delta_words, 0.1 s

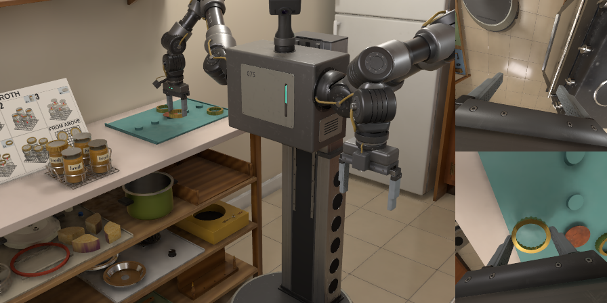R -232 725 2133, 0 100 0, -73 0 68, 73. L 288 573 1069, 0 100 0, 70 0 -71, 110. Base. Camera 801, -1 39 92, 100 4 0

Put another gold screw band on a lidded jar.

R left 13 up 4 near 18 ccw 2 close 13 L right 0 B500500500
